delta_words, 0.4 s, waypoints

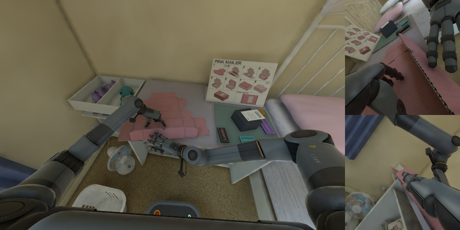R -53 615 285, -35 90 24, -75 -43 50, 28, tips 58 103 74, 33 143 96, 6 153 101, -22 143 98. L -106 589 449, 3 100 1, -99 3 -16, 75, tips 16 18 119, 29 -103 124, 6 -44 75, -13 -40 66. Base. Head 3 48. Camera 1363, 0 74 67, 100 0 0

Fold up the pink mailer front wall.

R down 1 away 5 tipnear 1 tipright 1 close 1t501500500i500500501m500500501r500502498 L left 4 down 14 near 1 tipnear 1 tipleft 2 close 15t501499500i499512503m500500500r500500500 B500500500 E501500
